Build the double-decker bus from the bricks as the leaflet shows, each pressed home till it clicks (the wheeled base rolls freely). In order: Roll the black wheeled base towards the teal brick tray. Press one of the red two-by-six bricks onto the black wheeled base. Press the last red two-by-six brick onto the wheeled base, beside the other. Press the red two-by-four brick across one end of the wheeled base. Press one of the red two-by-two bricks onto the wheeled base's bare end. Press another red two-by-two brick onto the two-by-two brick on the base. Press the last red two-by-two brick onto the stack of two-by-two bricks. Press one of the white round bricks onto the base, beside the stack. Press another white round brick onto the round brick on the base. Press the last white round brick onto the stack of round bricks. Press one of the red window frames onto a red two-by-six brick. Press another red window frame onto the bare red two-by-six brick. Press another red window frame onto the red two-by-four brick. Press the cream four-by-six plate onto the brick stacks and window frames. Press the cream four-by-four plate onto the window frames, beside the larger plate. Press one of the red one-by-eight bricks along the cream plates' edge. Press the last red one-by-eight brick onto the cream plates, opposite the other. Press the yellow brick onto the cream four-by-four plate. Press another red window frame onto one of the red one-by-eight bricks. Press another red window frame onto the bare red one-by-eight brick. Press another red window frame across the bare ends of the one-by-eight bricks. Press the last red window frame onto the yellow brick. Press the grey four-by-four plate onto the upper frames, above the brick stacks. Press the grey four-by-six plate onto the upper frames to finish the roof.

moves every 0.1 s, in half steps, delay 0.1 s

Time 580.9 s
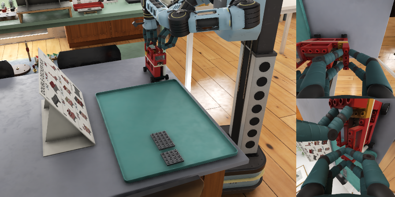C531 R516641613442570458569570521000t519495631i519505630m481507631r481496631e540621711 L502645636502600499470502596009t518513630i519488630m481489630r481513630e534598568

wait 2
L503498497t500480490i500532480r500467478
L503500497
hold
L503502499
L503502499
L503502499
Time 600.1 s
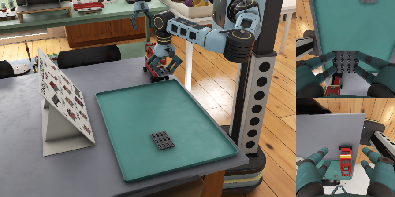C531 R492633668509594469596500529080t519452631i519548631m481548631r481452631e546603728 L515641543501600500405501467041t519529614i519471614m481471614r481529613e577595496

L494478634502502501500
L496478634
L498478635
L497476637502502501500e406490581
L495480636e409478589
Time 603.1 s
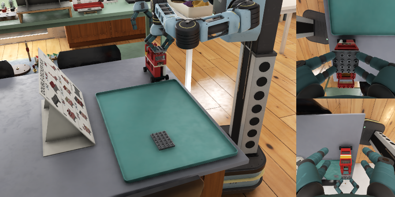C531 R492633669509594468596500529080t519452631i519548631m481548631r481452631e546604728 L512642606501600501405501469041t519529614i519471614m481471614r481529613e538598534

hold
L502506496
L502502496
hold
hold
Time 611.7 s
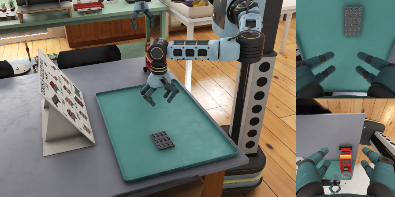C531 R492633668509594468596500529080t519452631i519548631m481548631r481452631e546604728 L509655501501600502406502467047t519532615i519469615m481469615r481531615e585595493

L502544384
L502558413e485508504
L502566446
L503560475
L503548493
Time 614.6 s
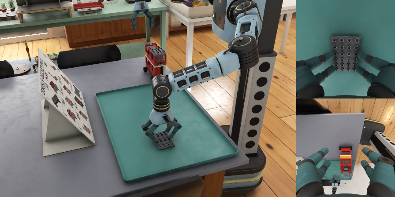C531 R492633668509594469596500529080t519452631i519548631m481548631r481452631e546604728 L510681481501600500406501465047t519532615i519469615m481469615r481531615e582601495

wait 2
L501500503
L501502503
L501504503
L501506503
L502506501
L502506501
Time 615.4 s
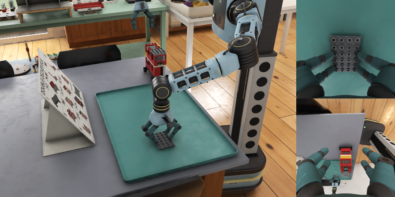C531 R492633668509594469596500529080t519452631i519548631m481548631r481452631e546604728 L510682482500600500406501465047t519532615i519469615m481469615r481531615e582601495

hold
L503506499
Lm500499500
hold
Li500499501
Lm500499501
Li500498501r500501501
hold
Li500504496m500501500r500501500
Lr500499500
Li500504496
Lt500498499i500501500m500502499r500497499
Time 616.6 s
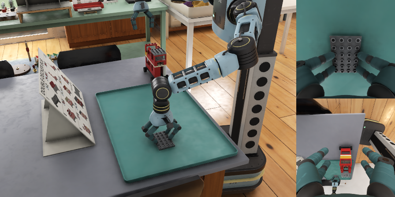C531 R492633668509594468596500529080t519452631i519548631m481548631r481452631e546605728 L510682482501600500406501465044t519532615i519471613m481469615r481532615e581602495

Lt500496499i500504500m500506499r500494498
hold
Li500505499m500505499
Lt500496498i500507498m500506498r500494498
Lt500496498i500507497m500507497r500494498
Lt500496498i500508496r500493497
Lt500495498i500509496m500508497r500492497
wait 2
L503498499
L503492499
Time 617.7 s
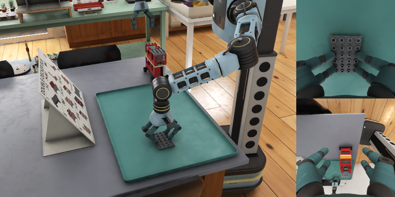C531 R492633668509594468596500529080t519452631i519548631m481548631r481452631e546605728 L510682482500600500406500465041t519529614i519471613m481471614r481529614e581602495

L503484499
L501476498
L502474501
L501474503
L501482503
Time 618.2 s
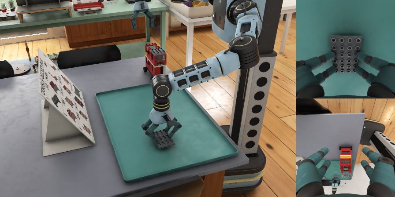C531 R492633668509594469596500529080t519452631i519548631m481548631r481452631e546604728 L510679481500600500406500465041t519529614i519471613m481471614r481529614e582601494

hold
hold
hold
L502476501
L502452501
L502418501
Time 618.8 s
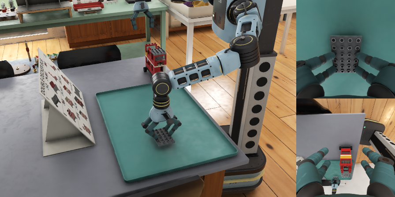C531 R492633668509594469596500529080t519452631i519548631m481548631r481452631e546604728 L510677481501600500406501465041t519529614i519471613m481471614r481529614e583600494

L502394505
L503386523
L504392546
L502414578503502499500
L501440606
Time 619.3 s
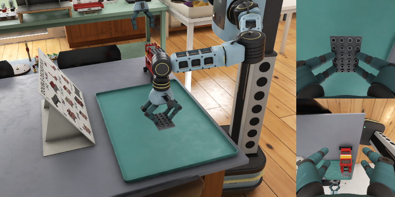C531 R492633668509594469596500529080t519452631i519548631m481548631r481452631e546604728 L510658484500600500406500465041t519529614i519471613m481471614r481529614e587595493

L499462624
L499474633
L498478635
L497480637
L497480637501502498500e455502513
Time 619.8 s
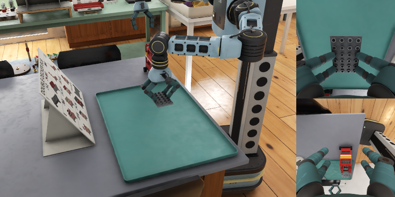C531 R492633668509594469596500529080t519452631i519548631m481548631r481452631e546604728 L510649507500600500406500466041t519529614i519471613m481471614r481529614e586594493

L497482637
L499480633
L500478632502502501500
L499476629
L499476629
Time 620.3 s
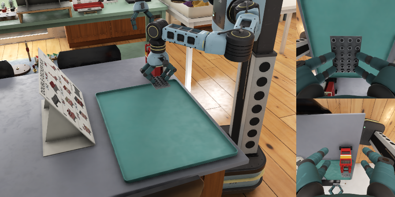C531 R492633668509594469596500529080t519452631i519548631m481548631r481452631e546604728 L509646534500600500406500466041t519529614i519471613m481471614r481529614e576595496

L496476630503502499500
L498478631
L497478633
L500476632502502501500
L500476632
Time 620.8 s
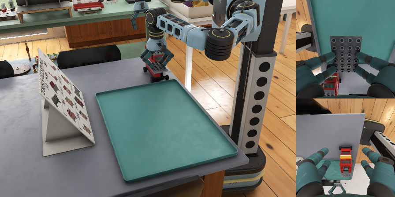C531 R492633668509594469596500529080t519452631i519548631m481548631r481452631e546604728 L508641560501600501405501467041t519529614i519471613m481471614r481529614e561597505

L498478631e423492579
L496482630
L496482630502502501500
L498484631
L497482633
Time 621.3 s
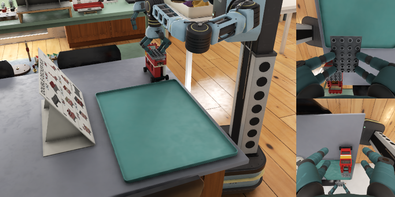C531 R492633668509594469596500529080t519452631i519548631m481548631r481452631e546604728 L507637586501600501405501468041t519529614i519471613m481471614r481529614e545595521

L498480631502502501500
L498482631
L498486631
L498494626
L499514605
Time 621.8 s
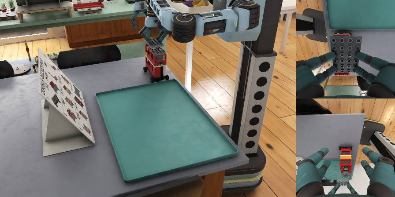C531 R492633669509594468596500529080t519452631i519548631m481548631r481452631e546604728 L506634613501600501405501469041t519529614i519471613m481471614r481529614e535593543

L499532579
L502542545
L502542521
L502530505
hold
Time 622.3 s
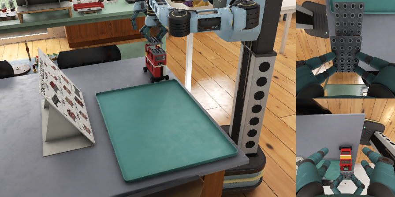C531 R492633669509594468596500529080t519452631i519548631m481548631r481452631e546604728 L505639629501600501405501469041t519529614i519471613m481471614r481529614e533594557

hold
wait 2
L502498496
hold
L503498493
hold
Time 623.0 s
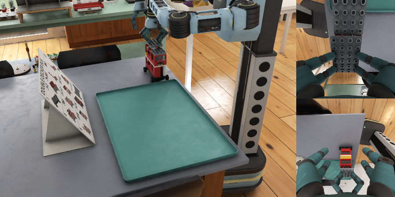C531 R492633669509594468596500529080t519452631i519548631m481548631r481452631e546604728 L505641629500600501405501469041t519529614i519471613m481471614r481529614e533595557

hold
L502498496
hold
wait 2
L498502499
L494506499
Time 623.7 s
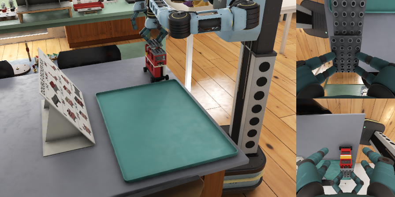C531 R492633669509594468596500529080t519452631i519548631m481548631r481452631e546604728 L505641628500600501405501469041t519529614i519471613m481471614r481529614e533595556

L492508499
L495510498
L499508497499498502500
L503506499
hold
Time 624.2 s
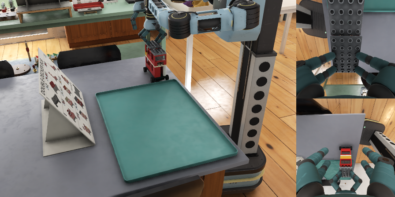C531 R492633669509594468596500529080t519452631i519548631m481548631r481452631e546604728 L504643628500600501405501469041t519529614i519471613m481471614r481529614e533596557

L503500499500500500500
hold
hold
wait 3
L504500500
hold
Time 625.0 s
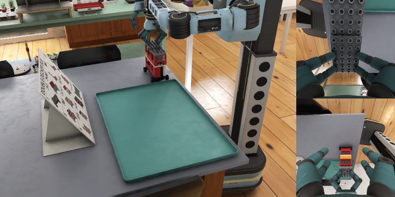C531 R492633669509594468596500529080t519452631i519548631m481548631r481452631e546604728 L504643629500600501405500469041t519529614i519471613m481471614r481529614e533596557

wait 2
L501500498
hold
L502502496
hold
L503502497
hold
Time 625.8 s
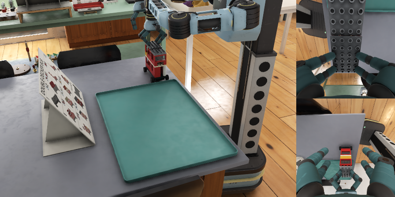C531 R492633669509594468596500529080t519452631i519548631m481548631r481452631e546604728 L504644629500600501405500469041t519529614i519471613m481471614r481529614e533596557

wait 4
L501500498
hold
L503502499
hold
L503502499
hold
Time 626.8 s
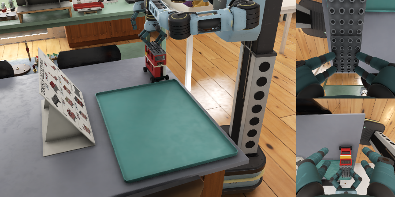C531 R492633669509594468596500529080t519452631i519548631m481548631r481452631e546604728 L504644629500600501405500469041t519529614i519471613m481471614r481529614e533596557

hold
hold
L503504499
L503510499
L503516499t500496499m500508497
L502520496
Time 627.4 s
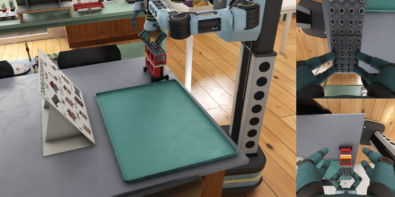C531 R492633669509594468596500529080t519452631i519548631m481548631r481452631e546604728 L504644629500600501405500469041t519529614i519472613m481471614r481529614e533596557

L502524496
L502526496
hold
L501524498
L502526496
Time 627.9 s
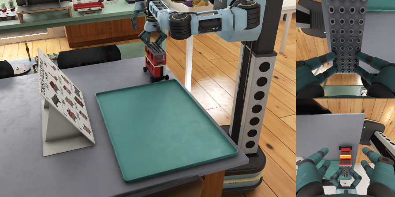C531 R492633669509594468596500529080t519452631i519548631m481548631r481452631e546604728 L504645629499600501405500469041t519530614i519472612m481472613r481529614e533597557

L502526496
L502528496
hold
hold
hold
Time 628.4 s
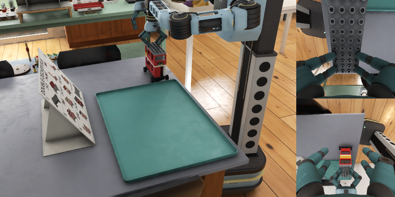C531 R492633669509594468596500529080t519452631i519548631m481548631r481452631e546604728 L504645629499600501405499469041t519529613i519472612m481472613r481529613e533597557

hold
L502530496
hold
hold
L501506498501500498500
L502508496
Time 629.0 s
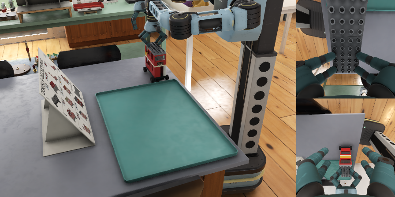C531 R492633669509594468596500529080t519452631i519548631m481548631r481452631e546604728 L504645629499600501405499469041t519529613i519472612m481472613r481529613e533597557

L502504496
L502500496t500496499i500506498m500506499r500494499
L502498496t500499500i500502500m500502500r500498500
L502496496t500502502i500499501m500498502r500502502
L502494496t500503502i500498501m500497502r500503502
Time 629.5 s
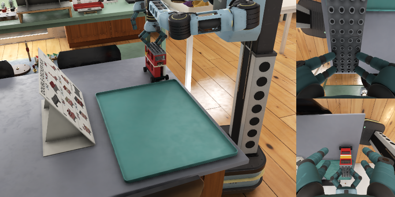C531 R492633669509594468596500529080t519452631i519548631m481548631r481452631e546604728 L504645629500600501405500469041t519529614i519471613m481471613r481529614e533597557

L503492497t500503502
L503492497i500499501
Li500497502
hold
hold
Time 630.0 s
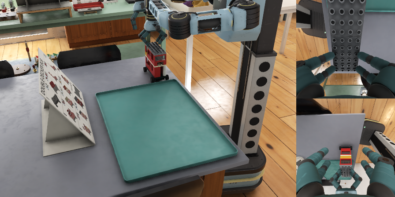C531 R492633669509594468596500529080t519452631i519548631m481548631r481452631e546604728 L504644629500600501405500469047t519532616i519469615m481469615r481532616e533596557

hold
L503482499
L502462495m500499500
L504438476
L504428451
L508440420500502500500
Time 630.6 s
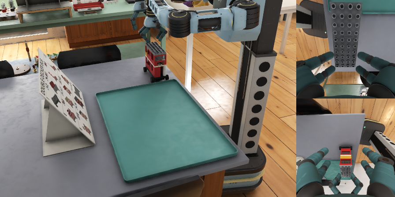C531 R492633669509594468596500529080t519452631i519548631m481548631r481452631e546604728 L504638627500600501405500469048t519532616i519468615m481468615r481532616e533594556

L509462397t500506506i500492508m500492508r500508508e513472407
L512482382499506497500t500515514i500480516m500480516r500520516
L514494377499510497500t500525514i500475514m500475514r500525514
L515498375499512497500m500481509
L515502375499512497500t500511503
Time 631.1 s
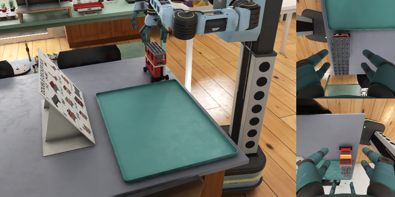C531 R492633668509594468596500529080t519452631i519548631m481548631r481452631e546604728 L506631607500600502404500472087t519552630i519448630m481448630r481552630e536590538

L512506376499512497500
L510508377497514497500
L508512376496514498500
L508516381496514498500
L506516389498512499500
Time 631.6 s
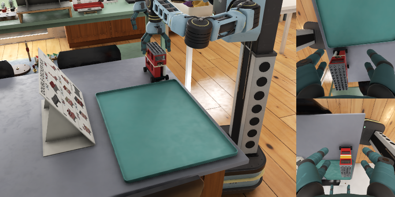C531 R492633668509594468596500529080t519452631i519548631m481548631r481452631e546604728 L507633582500600501402501481100t519558631i519442631m481442631r481558631e546591519

L504514403
L503510425498506499500
L503506444
L503504469
hold
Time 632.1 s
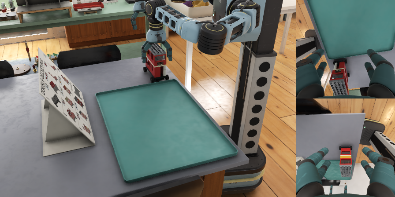C531 R492633668509594468596500529080t519452631i519548631m481548631r481452631e546604728 L508635565501600500401501486100t519558631i519442631m481442631r481558631e557592507

hold
hold
L503498499
hold
hold
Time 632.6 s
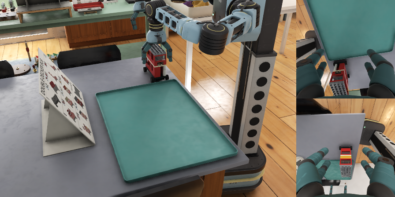C531 R492633668509594468596500529080t519452631i519548631m481548631r481452631e546604728 L508635564501600500401501486100t519558631i519442631m481442631r481558631e558592507

hold
hold
hold
hold
hold
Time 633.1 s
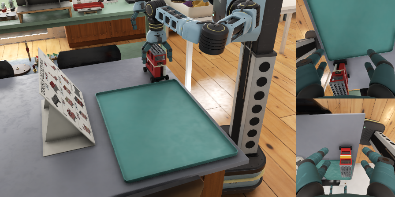C531 R492633668509594468596500529080t519452631i519548631m481548631r481452631e546604728 L508635564501600500401501486100t519558631i519442631m481442631r481558631e558592506

done
